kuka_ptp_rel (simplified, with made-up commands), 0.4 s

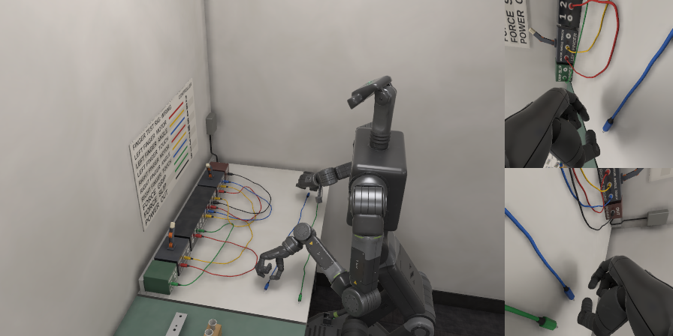R joints -29 48 -14 131 -22 -83 37, 253 -415 41, -7 -64 -77, 99 -12 2, 7, tips 18 31 106, 18 63 107, 6 43 74, -10 40 66, -22 39 59. L joints -5 18 -40 122 -41 -90 16, 327 204 40, 9 64 -76, -99 12 -2, 7, tips 17 -31 106, 18 -63 108, 6 -43 74, -10 -40 66, -21 -39 59. Torso joints 364. Base. Camera 80 1436 1296, 20 -83 -53, -97 -22 -1

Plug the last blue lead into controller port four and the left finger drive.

R: PTP_REL {A1 0.19, A2 -2.27, A3 -2.21, A4 -4.98, A5 -3.29, A6 3.82, A7 1.96}
R: GRIP(6.6)
L: PTP_REL {A1 -1.31, A2 0.21, A3 -0.29, A4 -4.54, A5 -1.00, A6 4.01, A7 3.97}
L: GRIP(6.6)
